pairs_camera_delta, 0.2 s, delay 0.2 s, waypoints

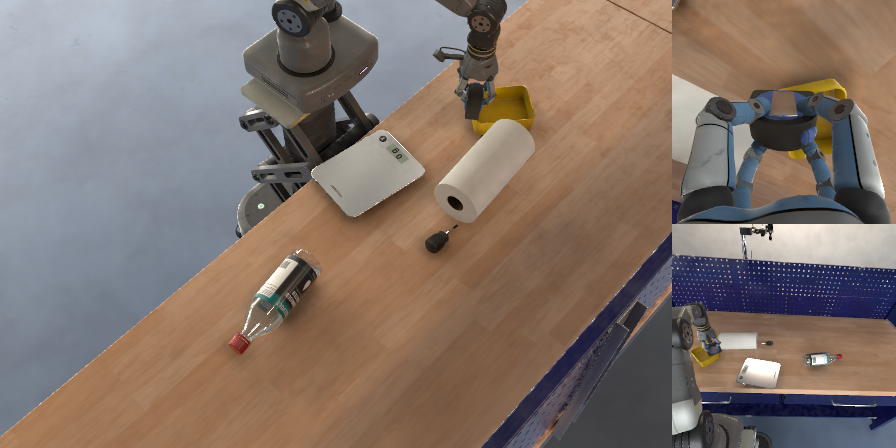R 313 -296 1713, 4 56 83, 81 -51 30, 43, tips 0 -26 122, 25 0 122, 0 31 122, -29 0 122. Camera 1411, -5 -55 -84

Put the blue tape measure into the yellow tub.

position x=+65 y=-13 z=+39 rotation rx=+0.3 ry=+1.1 rz=+0.6 grip=-15 thumb thumb_x=-1 thumb_y=+19 thumb_z=-9 index index_x=-24 index_y=+4 index_z=-12 middle middle_x=-4 middle_y=-33 middle_z=-16 ring ring_x=+31 ring_y=+4 ring_z=-16
